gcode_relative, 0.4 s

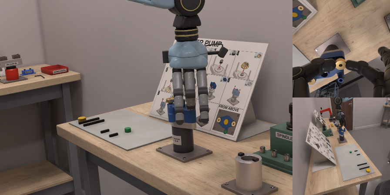R 695 -500 993, 0 0 -100, -36 -93 0, 19, tips 0 -23 157, 30 94 176, 0 19 160, -30 95 176. Base. Camera 224 -1652 1334, 28 93 -24, 95 -31 -8

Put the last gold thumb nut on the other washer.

G91 G1 X-0.5 Y0.1 Z-2.2 A0.0 B0.0 C0.0 S3.8
